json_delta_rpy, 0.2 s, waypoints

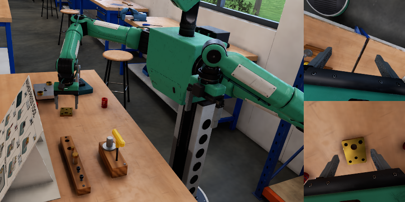R 522 -260 917, 0 0 -100, 92 -39 0, 80. L 333 418 1172, 0 0 -100, 0 100 0, 110. Base. Camera 970 955 1592, -56 -70 -43, -81 58 11

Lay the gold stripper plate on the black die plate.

{"right": {"position": {"x": 0.5, "y": -1.5, "z": -8.7}}, "left": {"position": {"x": -0.2, "y": -0.1, "z": 0.1}, "rotation": {"roll": 0.1, "pitch": 0.0, "yaw": 0.0}}}
